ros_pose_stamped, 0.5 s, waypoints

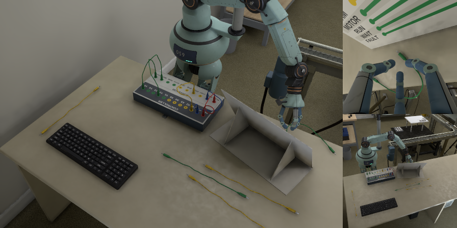R 228 656 67, 49 30 -82, -70 -43 -57, 27, tips 0 -20 147, 19 12 147, -19 11 147. Base. Camera 1336 759 1147, -58 -39 -71, -56 83 0
pose: {position: {x: 0.2277, y: 0.6555, z: 0.0666}, orientation: {x: -0.833, y: 0.466, z: -0.147, w: 0.260}}
gripper: {position: 0.0266}
thumb: {thumb_x: 0.0000, thumb_y: -0.0203, thumb_z: 0.1466}
index: {index_x: 0.0187, index_y: 0.0115, index_z: 0.1470}
middle: {middle_x: -0.0186, middle_y: 0.0110, middle_z: 0.1470}
base: {forward: 0.0000, left: 0.0000, turn_left: 0.000}

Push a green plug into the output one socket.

pose: {position: {x: 0.2180, y: 0.6455, z: 0.0590}, orientation: {x: -0.861, y: 0.413, z: -0.130, w: 0.267}}
gripper: {position: 0.0253}
thumb: {thumb_x: 0.0000, thumb_y: -0.0206, thumb_z: 0.1458}
index: {index_x: 0.0181, index_y: 0.0109, index_z: 0.1470}
middle: {middle_x: -0.0178, middle_y: 0.0103, middle_z: 0.1466}
